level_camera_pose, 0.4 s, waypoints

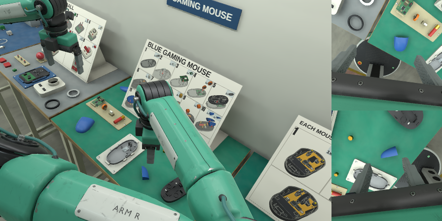R -3 560 437, 0 100 0, -3 0 -100, 57. L -317 455 707, 0 100 0, 94 0 -35, 110. Camera 1478, 5 67 74, 100 -7 0
R499640359500600500497500400057 L421614427500600500594500465110

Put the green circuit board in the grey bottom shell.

R509636351499600500530500405068
